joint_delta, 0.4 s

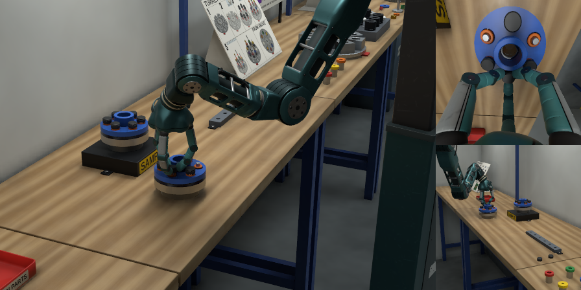R joints -67 27 93 -41 -107 -118, 318 382 84, 0 0 -100, -98 22 0, 17, tips 0 -16 152, 14 8 152, -16 9 152. Torso joints 725. Base. Camera -645 1513 760, 55 -74 -39, -80 -60 1

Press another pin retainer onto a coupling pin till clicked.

R500498497501503503485t500511495i487493493m515490491 B500500500
